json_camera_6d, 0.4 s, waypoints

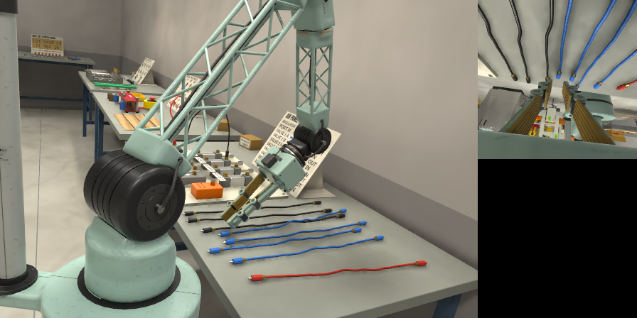R -19 167 1087, -71 69 -14, 47 31 -83, 30. Base. Camera 534, 13 -95 -29
{"arm": {"position": [-0.019, 0.167, 1.087], "rotation": [0.524, 0.656, 0.543, 0.468, 0.311, -0.827], "gripper": 0.030}, "base": [0.000, 0.000, 0.000]}

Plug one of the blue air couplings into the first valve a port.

{"arm": {"position": [-0.030, 0.196, 1.090], "rotation": [0.535, 0.648, 0.542, 0.460, 0.315, -0.830], "gripper": 0.030}, "base": [0.000, 0.000, 0.000]}
